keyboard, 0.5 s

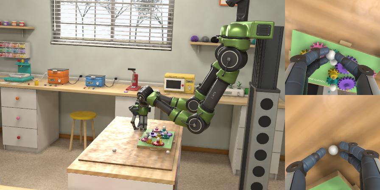R -7 648 2114, 0 100 -1, 64 0 77, 28, tips 0 -23 146, 12 22 146, -12 22 147. L 28 582 1878, 0 100 0, -7 0 100, 10, tips 0 13 144, 12 -15 146, -12 -15 146. Base. Camera 1434, 1 20 98, 100 -4 0

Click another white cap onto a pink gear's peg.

R> x1 L> d41 f15 w41 x10 thumb 0 -2 -1 index 0 2 0 middle 0 2 -2
